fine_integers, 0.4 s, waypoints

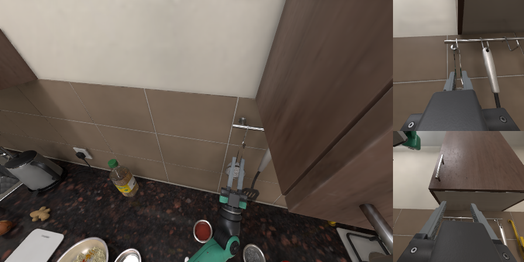R 327 -190 484, 64 20 74, 34 -94 -3, 60. L 589 39 402, 77 16 61, 20 -98 1, 17. Base. Camera 276 39 772, 68 35 -64, 46 -89 0
32664,-19000,48380,-10229,-1345,-26155,5977,58897,3885,40217,-13060,-1439,-26638,1670,0,0,0

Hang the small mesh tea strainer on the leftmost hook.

32641,-18999,48391,-10226,-1352,-26153,5977,58884,3807,40190,-13029,-1406,-26695,4370,-3,0,0
